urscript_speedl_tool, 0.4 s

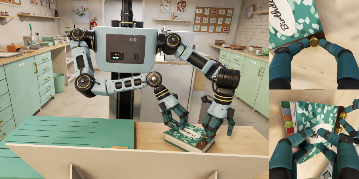R 206 387 667, 51 77 -39, 61 -64 -47, 7, tips 19 -9 129, 19 14 131, -19 14 131, -19 -9 129. L 327 382 611, 0 100 0, 89 0 45, 15, tips 18 16 131, 19 -16 131, -19 -56 131, -19 56 131. Base. Camera 441, 1 33 94, 100 -4 0

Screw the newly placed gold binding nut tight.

speedl(in_tool([0.000, 0.000, 0.000, 0.00, 0.00, 0.00]), a=5) # right
rq_move(227) # right
set_thumb([0.000, 0.000, 0.000]) # right
set_index([0.000, 0.000, 0.000]) # right
set_middle([0.000, 0.000, 0.000]) # right
set_ring([0.000, 0.000, 0.000]) # right
speedl(in_tool([0.009, -0.027, -0.003, 0.00, 0.00, 1.56]), a=5) # left
rq_move(254) # left
set_thumb([0.000, 0.000, 0.000]) # left
set_index([0.000, 0.000, 0.000]) # left
set_middle([0.000, 0.000, 0.000]) # left
set_ring([0.000, 0.000, 0.000]) # left
set_base([0.000, 0.000, 0.000])
